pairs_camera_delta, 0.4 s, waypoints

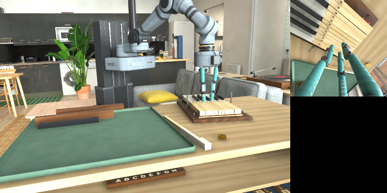R 268 4 945, 4 98 18, 98 -1 -20, 31. Base. Camera 303, -4 -98 -21

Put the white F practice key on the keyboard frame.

position x=-93 y=+4 z=-32 rotation rx=+2.7 ry=+21.7 rz=+4.8 | base forward=+0 left=+0 turn_left=+0.0
